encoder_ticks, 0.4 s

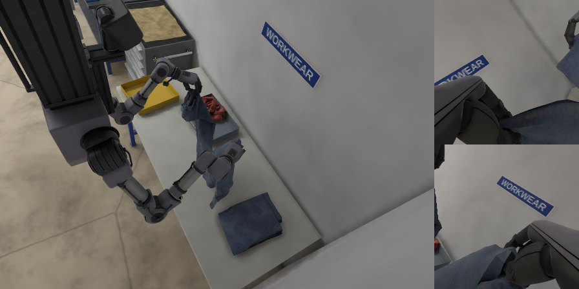R joints 13 20 119 44 -65 -15, 574 -246 1349, 43 25 -87, 75 44 49, 0, tips 22 61 116, 24 82 129, 5 47 126, -13 68 122, -33 69 110. L joints 21 -3 119 32 -81 -24, 578 139 1380, 39 -30 -87, -69 52 -49, 2, tips 14 -32 124, 21 -49 125, 5 -49 127, -11 -45 121, -28 -48 109. Torso joints 793. Base. Camera 18 -748 2415, 39 43 -81, 86 -48 16
2197,2272,3397,2544,1307,1873,0,22,61,116,24,82,129,5,47,126,-13,68,122,-33,69,110,2286,2016,3404,2411,1124,1772,2,14,-32,124,21,-49,125,5,-49,127,-11,-45,121,-28,-48,109,793,0,0,2048

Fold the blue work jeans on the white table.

2328,2239,3284,2556,1289,1838,0,20,71,109,24,80,129,5,36,119,-13,68,122,-32,69,110,2400,2003,3290,2389,1161,1783,0,19,-71,106,19,-28,115,5,-36,119,-11,-42,119,-28,-49,109,793,0,0,2048
